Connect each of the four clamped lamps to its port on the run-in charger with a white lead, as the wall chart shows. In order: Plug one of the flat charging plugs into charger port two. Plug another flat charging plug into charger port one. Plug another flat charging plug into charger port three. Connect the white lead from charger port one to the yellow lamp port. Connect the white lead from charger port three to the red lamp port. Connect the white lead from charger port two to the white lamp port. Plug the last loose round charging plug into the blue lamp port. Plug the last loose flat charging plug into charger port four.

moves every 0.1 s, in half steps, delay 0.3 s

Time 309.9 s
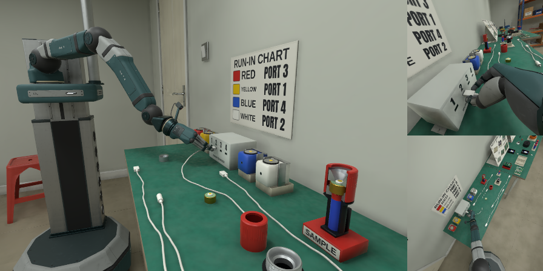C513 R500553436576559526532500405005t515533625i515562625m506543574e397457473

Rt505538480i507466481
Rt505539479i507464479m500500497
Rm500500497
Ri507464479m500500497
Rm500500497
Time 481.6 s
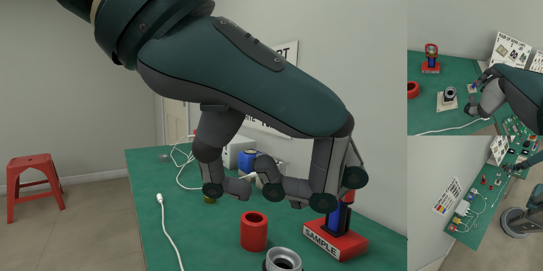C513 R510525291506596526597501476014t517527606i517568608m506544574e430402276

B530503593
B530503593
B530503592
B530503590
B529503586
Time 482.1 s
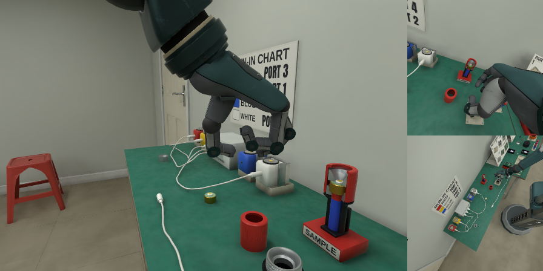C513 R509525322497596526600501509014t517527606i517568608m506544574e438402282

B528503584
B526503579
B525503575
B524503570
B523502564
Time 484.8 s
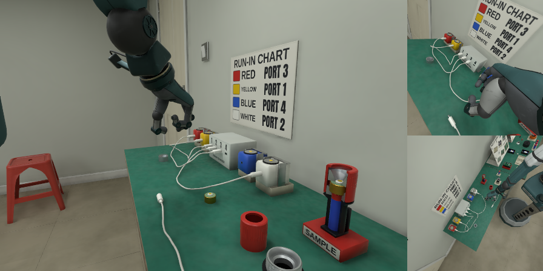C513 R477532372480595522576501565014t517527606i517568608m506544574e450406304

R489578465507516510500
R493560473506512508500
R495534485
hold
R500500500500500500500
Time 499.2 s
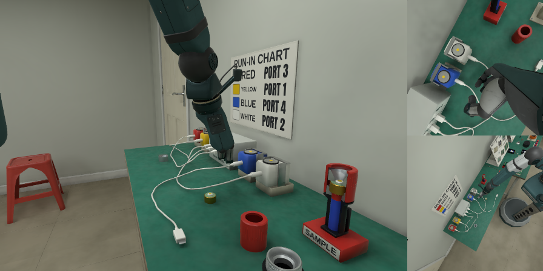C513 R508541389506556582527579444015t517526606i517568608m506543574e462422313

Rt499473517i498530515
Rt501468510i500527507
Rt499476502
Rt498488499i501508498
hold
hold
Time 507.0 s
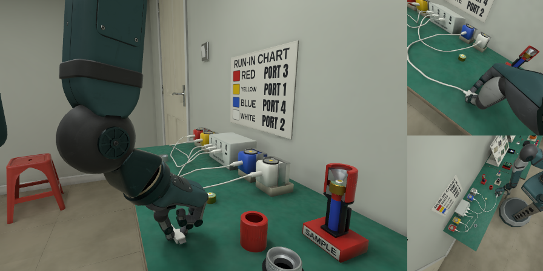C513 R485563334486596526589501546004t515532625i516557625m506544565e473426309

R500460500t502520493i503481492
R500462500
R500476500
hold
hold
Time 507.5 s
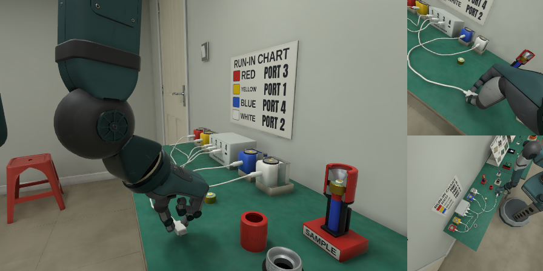C513 R485557334486596526589500546005t515532624i516558625m507545562e470419305

hold
R504476514499496498500
R510450528497492497500
R514428548496486495500
R518422562493482494500
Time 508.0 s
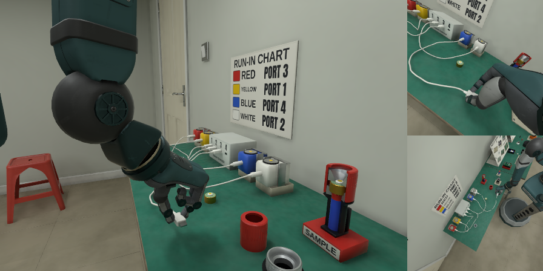C513 R486554334486596525589500546005t515532624i516558625m507545562e468416304

R522422576492480492500
R526428585492478492500
R524436592492476491500
R527442597492476491500
R523450599492476491500
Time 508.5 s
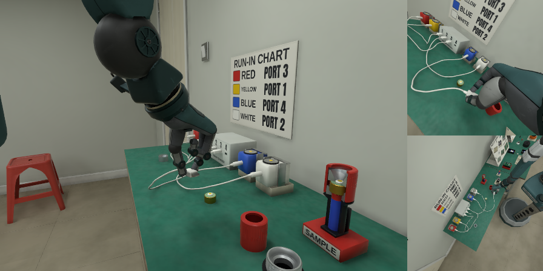C513 R491535350488598518580499560005t515532624i516558625m507545562e457403296

R518458601493474490500
R503474608493470488500
R492490612493470488500t503522492i504479491m500500501
R484506614493468490500t503526490i505475488
R482518610493470490500t504530488i506472486
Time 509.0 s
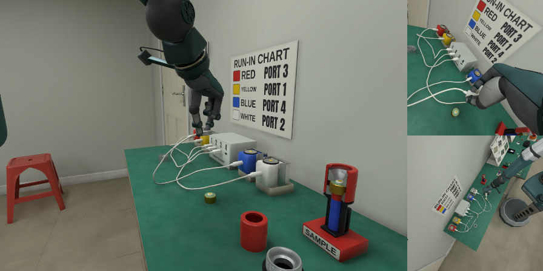C513 R497524376494600508564498577005t515532624i516558625m507545562e454405300

R491524606495472489500t504534485i506469483
R510524604495476489500t505537482i508465480
R534522599495482489500t505540479i508462476
R556522589496486491500t506540479
R570520581496490491500
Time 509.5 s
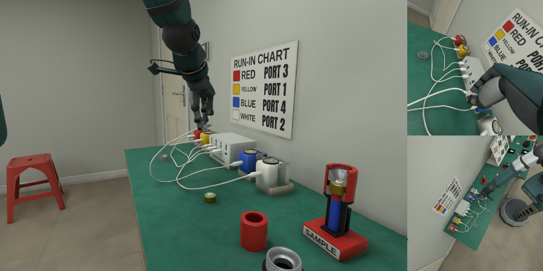C513 R496527403503600500542499591004t515533624i516558625m507545563e455419315

R575520572496492491500
R568526558499496492500
R553534542500498496500
R536538524
R522538510
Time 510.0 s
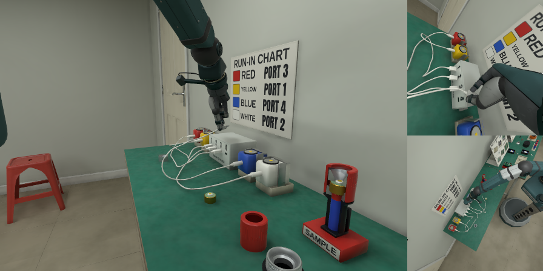C513 R513533423510599495534501594004t515533624i516558625m507545563e463445326

R512524502
R506510498502500499500t505534484i506467481m500500499
R502502499502500499500t504527489i505473487m500501498
R502500499t503520493i503480491
Rt503519494i503481492
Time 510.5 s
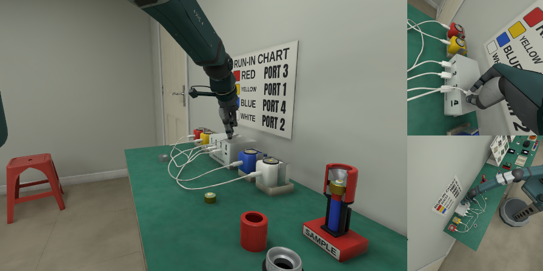C513 R518540426511599495534501594004t515533624i516558625m507545563e465457327

Rt503519494i503482493m500500501
Rt502515496i502486495
Rt502512497i502490497
R500502500500494496500t502509497i501492497
R500504500498486490500t502507498i501493498m500499501
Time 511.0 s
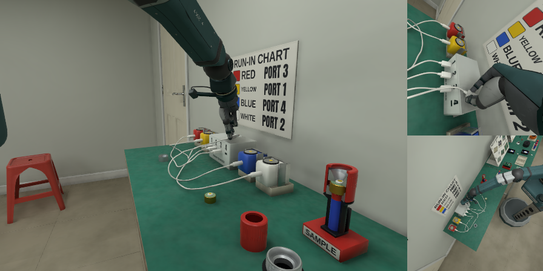C513 R518540426512599495534500594006t515532625i516558625m507546562e465457327

R497504499497478482500t502506498i501494498
R497506499495472478500t501506499m500499502
R496506500495468474500t500505499i501495499m500499503
R496504500497468473500
R495502498499470472500m500500503
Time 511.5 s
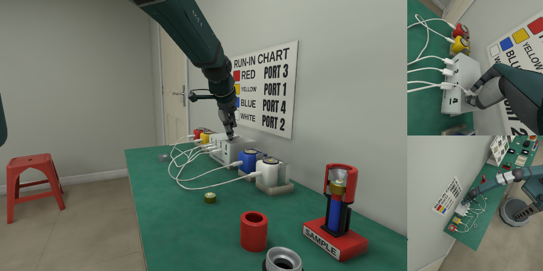C513 R518541426523597496521500598006t516531625i516559625m507545563e465455327

R492502497499472472500
R492502497501472471500
R495502498503474471500m500500501
R496504495504474468500
R496504495505476467500
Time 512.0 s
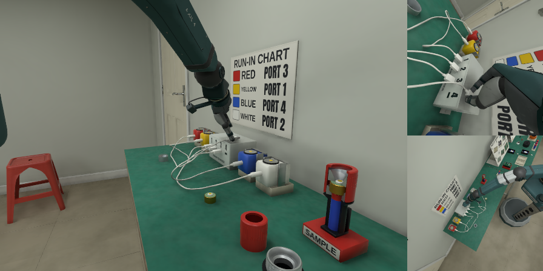C513 R518541426546588503494500600005t516531625i516558626m507544567e463450327

R496506495507478466500
R496504495509480466500
R496506495511482465500
R496506495512484467500
R498506496511486469500i500494498
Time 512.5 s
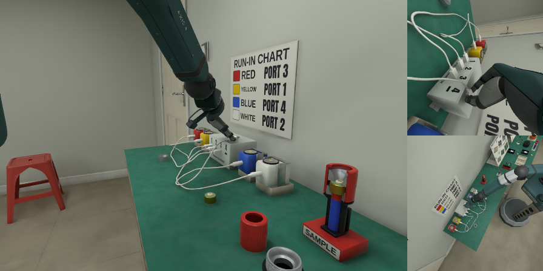C513 R517541426568571520473500596006t516531625i516559626m507544568e461447327

R499504498509490475500t500506499
R499504498506494484500i501494498m500500499
R499504498t500505499i501495498
R500504500m499500500
R500504500m500500501
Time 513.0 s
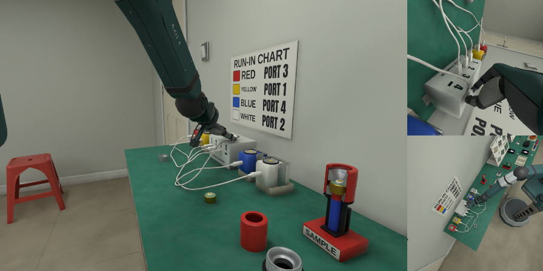C513 R517542426580551532462500593006t516531625i516559626m507544567e461448328

R500504500
hold
hold
hold
Rt502507498i501493498
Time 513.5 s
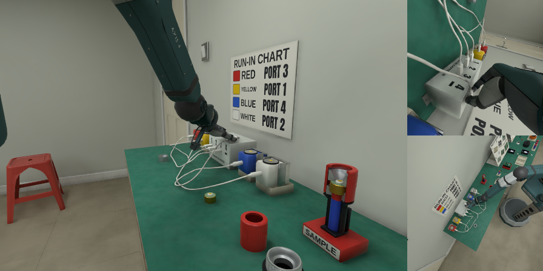C513 R517542426580551533462500593006t515531625i516559625m507544568e461449328

Rt502515495i502486495
Rt503524491i504477490m500500499
R499498498t504526490i505475488m500500497
R490488491t503522492i504478490
R478480484500498500500t504525490i504475488m500500497
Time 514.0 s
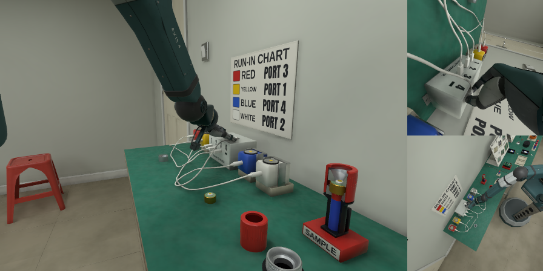C513 R517542426580551533462500593004t515532624i516558625m507544568e461449328

R460480474500496500500t502519494i503482493m500500497
R450490465500496500500t502516495i503484494m500501498
R445502463498496501500t502518494i503482493
R448512466498496501500t503522492i504478490
R460528474498496501500t503525490i505475488
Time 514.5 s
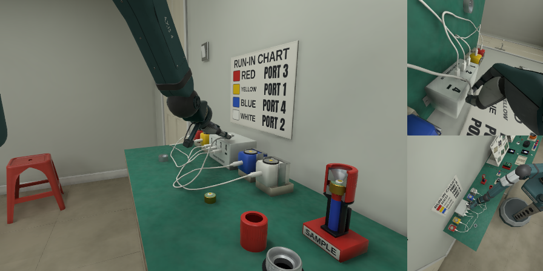C513 R510539421579551535460500592005t515532624i516558625m507545563e458441327

R477544482t503524491i504476489
R492550492t502516495i501483494m500500499
R499546498
R500528500
Ri503483493
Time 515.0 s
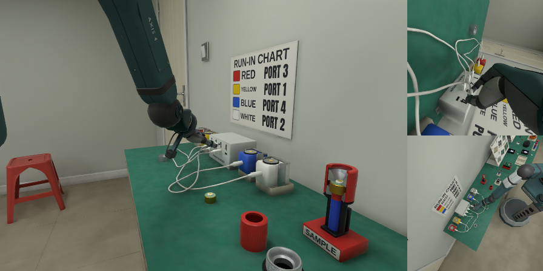C513 R501547415578552536457500590005t515532624i516558625m507545563e456442328

hold
hold
hold
hold
hold
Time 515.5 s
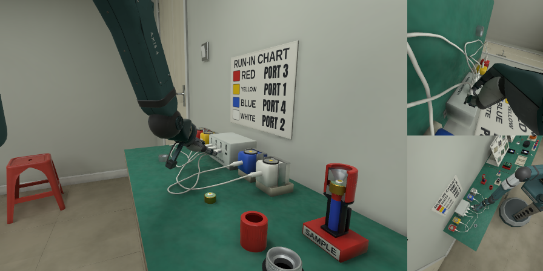C513 R501551415578552536457500590005t515532625i516558625m507545562e456445329

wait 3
R504504505495502504500
R510508509490502507500
R516508511489502505500
R517506510491502504500
R517504508
R514502507
R511500506500502500500
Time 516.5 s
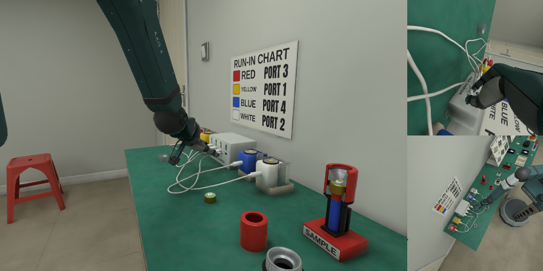C513 R504552417576557532459505591005t515532625i516558625m507545562e457446329

R509500505
R511498504
R510498502
R507500501t502519494i503482493m500500501
Rt502522492i504479491
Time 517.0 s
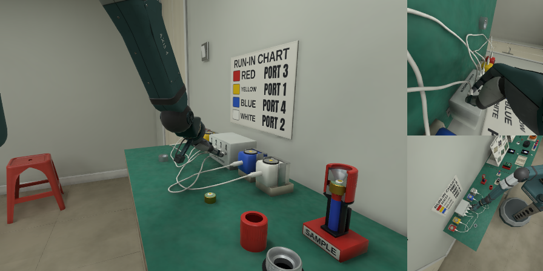C513 R507553419576557530460505591005t516532625i516558625m507545562e458448329

Rt502526490i505475488
Rt503529488i506472486
R505500502t503536483i507466480
R511500504498502501500t504540480i508463477
R515502504496502502500
R520500507492502501500
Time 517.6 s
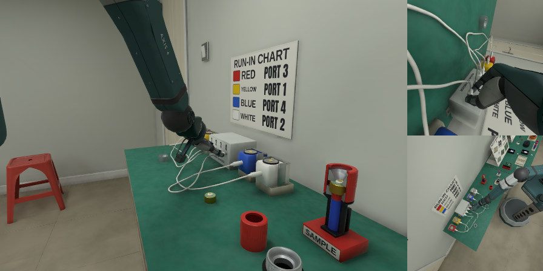C513 R507553419576557530460505591004t516532624i516557625m507545563e459448329

R525500509492502501500
R523500508494502501500
Rt504540478
R509502501504500498500
R503504497510500498500
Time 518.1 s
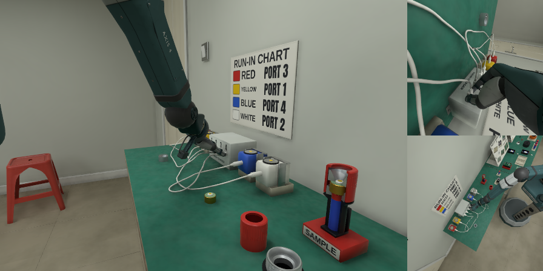C513 R509553420575560527460509591004t518533624i516558625m507545563e459448329

R498504496510500498500
R497504497508500499500
R497502497
hold
R501502497498500501500
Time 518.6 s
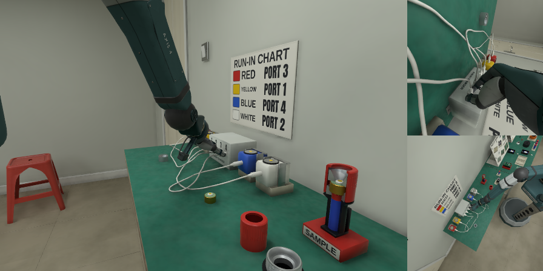C513 R509553419576558529460506592003t517534624i516558625m507545563e459449329

R502500499
R502500499498500501500
hold
R501500497t504534484i506467482m500500499
Rt503527489i505474488m500501498
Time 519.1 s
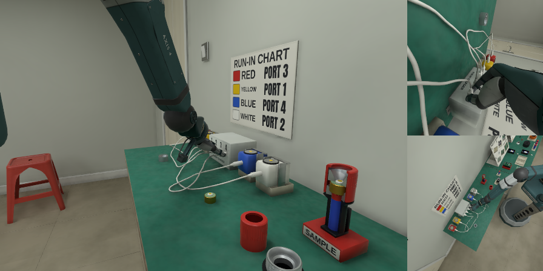C513 R508553419576558529460505592003t516534624i516558625m507545563e459449329

Rt502518494i503482493
R502500499t501506498i501493498m500500501
Rt500499500i500501500
Rt500498500i500503500
Rt500496500i500504500
Rt500494500i500507500m500500502
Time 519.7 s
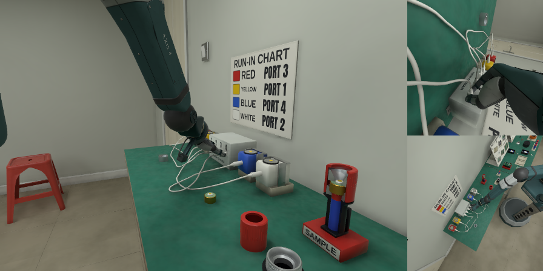C513 R508553419576558529460506592006t516532624i516559626m507546562e459449329

Rt499496500i499507499m500497505
Ri499507500m499498508
R498500501t499500500i499507500m499499504
R493494499i499507501m500500502
R484486494500498500500t500501500m500500502
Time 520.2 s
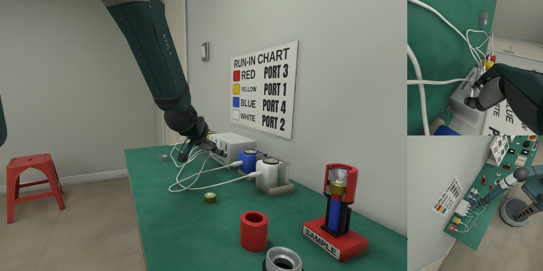C513 R509553419576558529461506592013t516526624i516564624m507544566e459449329

R474476490500496500500
R468468486500496500500i500498500m500500502
R459456481500494500500i500496500m500500502
R453444477500494500500i500496500m500500502
R455444480500494500500m500500502
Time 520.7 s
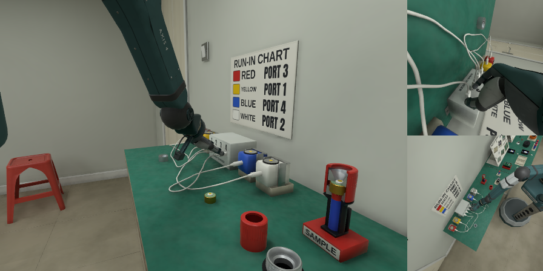C513 R504550417576558531459506591015t515527624i515571625m506543571e457443328

R465456485m500501502
R482476493498498501500
hold
hold
hold
